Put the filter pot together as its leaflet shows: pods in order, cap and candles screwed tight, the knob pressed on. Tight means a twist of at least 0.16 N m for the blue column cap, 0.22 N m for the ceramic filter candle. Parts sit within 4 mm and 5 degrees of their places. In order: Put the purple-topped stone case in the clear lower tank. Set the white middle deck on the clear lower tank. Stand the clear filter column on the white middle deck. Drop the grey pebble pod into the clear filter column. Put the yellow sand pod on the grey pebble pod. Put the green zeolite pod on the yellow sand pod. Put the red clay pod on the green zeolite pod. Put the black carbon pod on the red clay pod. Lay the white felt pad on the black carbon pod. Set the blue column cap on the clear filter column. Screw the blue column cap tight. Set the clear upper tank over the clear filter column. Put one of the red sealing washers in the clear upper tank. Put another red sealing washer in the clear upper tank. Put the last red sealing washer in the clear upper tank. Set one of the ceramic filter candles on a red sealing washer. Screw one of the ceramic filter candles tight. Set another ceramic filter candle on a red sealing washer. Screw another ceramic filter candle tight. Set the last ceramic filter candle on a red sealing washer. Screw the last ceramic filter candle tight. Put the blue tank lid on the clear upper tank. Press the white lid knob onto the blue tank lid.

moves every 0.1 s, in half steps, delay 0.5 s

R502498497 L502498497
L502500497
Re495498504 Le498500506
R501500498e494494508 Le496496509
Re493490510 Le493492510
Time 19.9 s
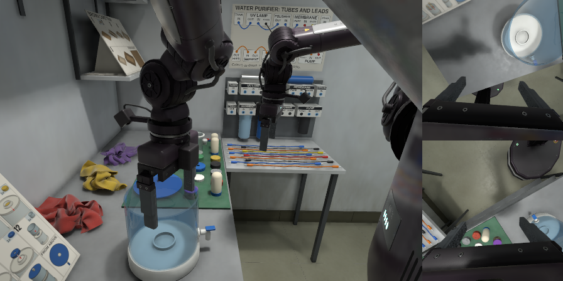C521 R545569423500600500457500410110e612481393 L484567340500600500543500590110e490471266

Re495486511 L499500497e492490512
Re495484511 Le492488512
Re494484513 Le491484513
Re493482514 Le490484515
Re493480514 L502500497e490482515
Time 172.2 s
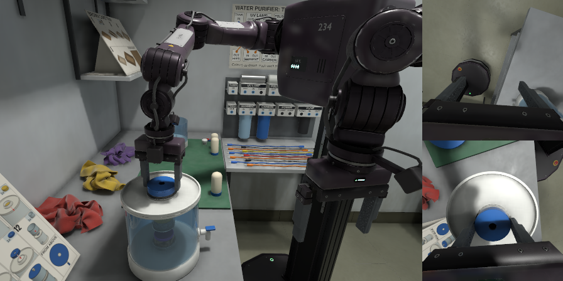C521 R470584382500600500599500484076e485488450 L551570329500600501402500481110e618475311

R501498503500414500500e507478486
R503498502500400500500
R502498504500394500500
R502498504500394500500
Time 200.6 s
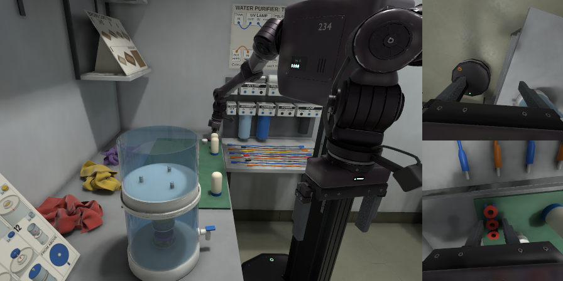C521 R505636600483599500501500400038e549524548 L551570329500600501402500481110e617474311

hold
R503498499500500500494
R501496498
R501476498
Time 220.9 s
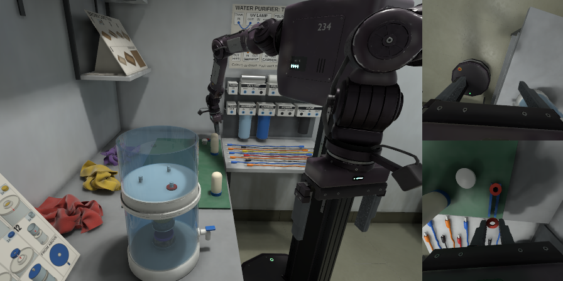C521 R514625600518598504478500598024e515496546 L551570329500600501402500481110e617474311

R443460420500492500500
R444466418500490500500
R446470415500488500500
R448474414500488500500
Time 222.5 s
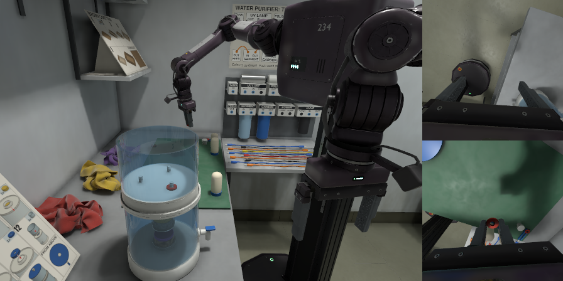C521 R473593535515598509448500585024e519482548 L551570329500600501402500481110e618474311

R501494488
R502496489500498500500
R502496489500498500500
R501496488500498500500
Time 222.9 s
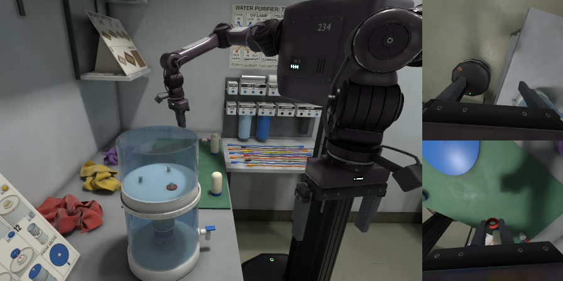C521 R467587514514598511437500577024e512490545 L551570329500600501402500481110e618474311

R499496487500498500500
R499496487500496500500
R502496487
R503496485500498500500e492504494
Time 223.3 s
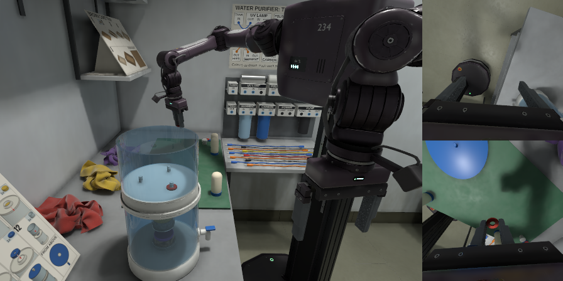C521 R466586511514598511435500576024e511491544 L551570329500600501402500481110e618474311

R500494486
R499494487500498500500e487490491 Le497496498
R500494490500496500500e488492492
R499492487e488492492
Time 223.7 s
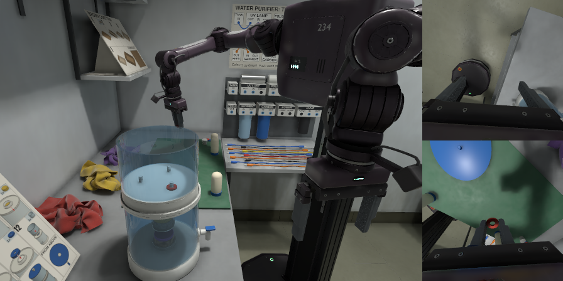C521 R466586509514598512433500574024e510493543 L551570329500600501402500481110e618474311

R500492486500496500500e485488490 Le497498501
R500492486e485490490 Le497498501
R497484462500492500500e471486478 Le497498501
R493472425500486500500e453478459
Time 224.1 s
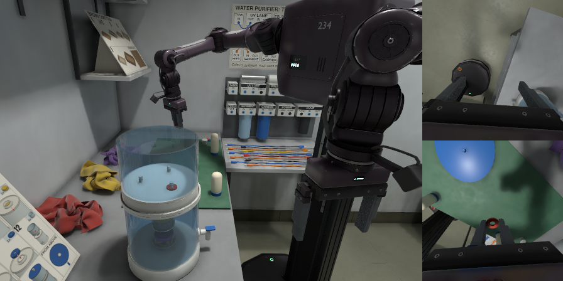C521 R465585506513598512433500574024e509492542 L551570329500600501402500481110e617474311

R492462405502482501500e443466445
R495462400500480500500e443466437
R499460402500482500500e448464434
R503458403500482500500e452462429
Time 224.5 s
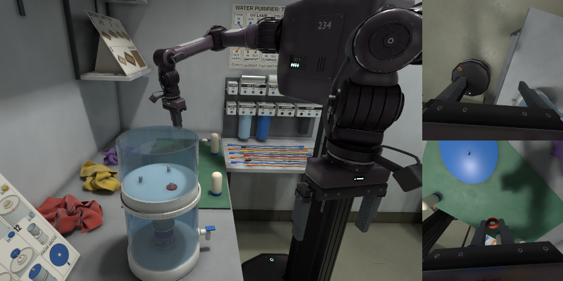C521 R465584502513598512431501572024e505490540 L551570329500600501402500481110e618474311

R506458402500482500500e456456422
R508458404498482499500e464446418
R509456405498484499500e473440412
R511456406500484500500e481442410
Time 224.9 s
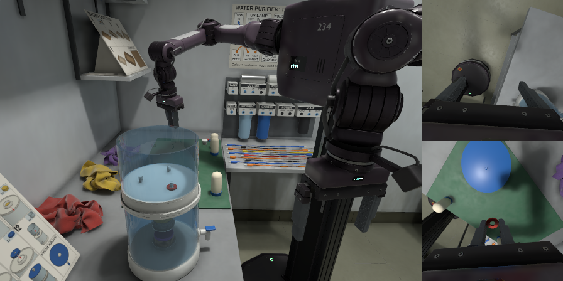C521 R463576482511598514421500561024e493482527 L551570329500600501402500481110e618474311

R514456405500484500500e488444407
R514456405499486502500e493456411
R515458404497488501500e501458409
R518460406498488499500e508460406
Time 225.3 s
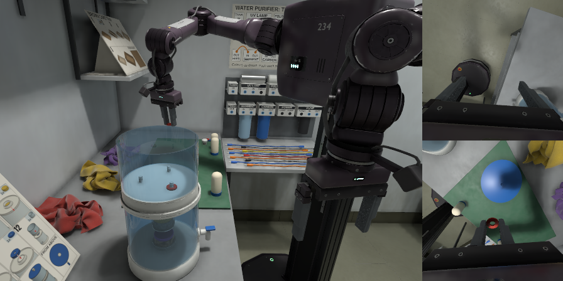C521 R463567460509598515413500550024e486471509 L551570329500600501402500481110e618474311

R516460405500488500500e511470406
R518462406500488500500e519472404
R518466406500490500500e526474404
R519468404497490501500e526486404
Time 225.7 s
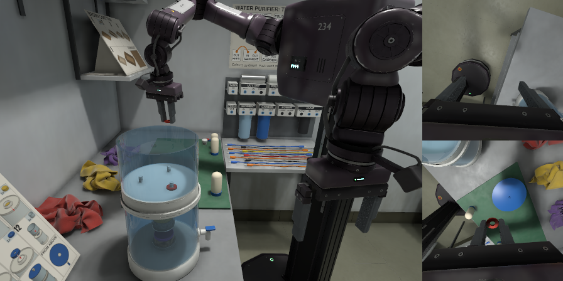C521 R466557439507598516408500540024e484460490 L551570329500600501402500481110e618474311

R519476411
R517488422500498500500
R512502443e527504431
R507516468e520504456
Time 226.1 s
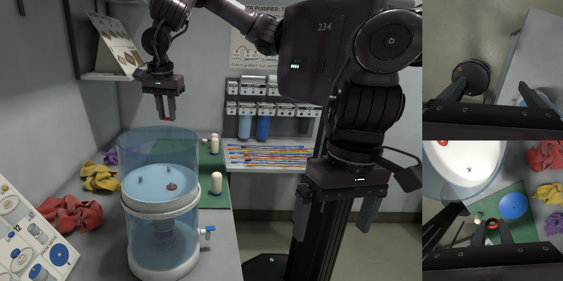C521 R469549417506598517405500532024e489453469 L551570329500600501402500481110e618474311

R502514489
R502506501
hold
hold
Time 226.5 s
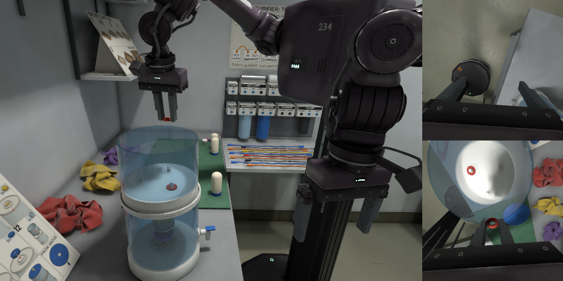C521 R473545397505598517404500528024e494453453 L551570329500600501402500481110e618474311

hold
hold
hold
R502500508
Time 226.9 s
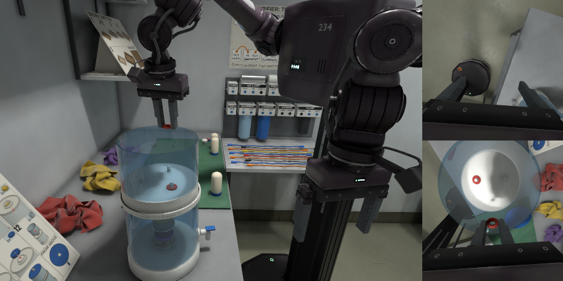C521 R473548394505598517404500528024e495453451 L551570329500600501402500481110e618474311

hold
hold
hold
hold
